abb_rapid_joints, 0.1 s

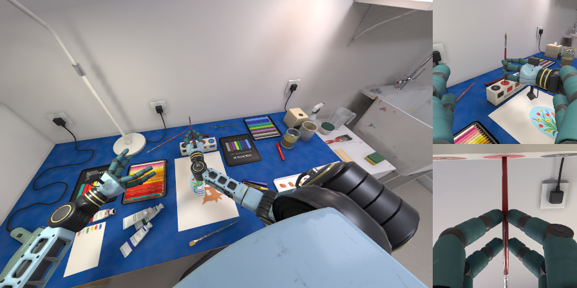R joints 7 10 -24 83 -81 -42 6, 621 -238 137, 94 -34 -3, 34 94 2, 1, tips 19 -9 131, 19 9 131, -19 10 130, -19 -9 131. L joints 25 40 -46 94 142 -31 -8, 521 25 225, 38 -93 0, -93 -38 0, 112, tips 19 66 131, 19 -66 131, -19 -66 131, -19 66 131. Torso joints 712. Base. Head -34 49. Camera 118 -44 670, 54 -37 -75, -56 -83 0
T_ROB_R: MoveAbsJ [7.4,10.0,-24.2,82.8,-80.6,-42.2,6.0], vmax, fine, tool0;
T_ROB_R: g_MoveTo 1.4;
T_ROB_R: Set_thumb [18.6,-8.6,131.1];
T_ROB_R: Set_index [18.6,9.0,130.9];
T_ROB_R: Set_middle [-18.6,9.6,130.2];
T_ROB_R: Set_ring [-18.6,-8.9,130.6];
T_ROB_L: MoveAbsJ [25.5,39.8,-46.4,94.4,141.7,-30.9,-7.5], vmax, fine, tool0;
T_ROB_L: g_MoveTo 111.7;
T_ROB_L: Set_thumb [18.6,66.0,131.1];
T_ROB_L: Set_index [18.6,-66.1,131.0];
T_ROB_L: Set_middle [-18.6,-66.1,131.1];
T_ROB_L: Set_ring [-18.6,66.1,131.1];
Set_torso [712.2];
Set_base [0.0,0.0,0.0];
Set_head [-34.3,48.8];

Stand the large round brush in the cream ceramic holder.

T_ROB_R: MoveAbsJ [7.7,10.1,-24.6,81.4,-81.7,-42.3,7.8], vmax, fine, tool0;
T_ROB_R: g_MoveTo 0.0;
T_ROB_R: Set_thumb [18.6,-3.3,129.2];
T_ROB_R: Set_index [18.6,0.9,127.5];
T_ROB_R: Set_middle [-18.6,3.2,127.6];
T_ROB_R: Set_ring [-18.6,-3.0,127.7];
Set_base [0.1,0.0,0.0];
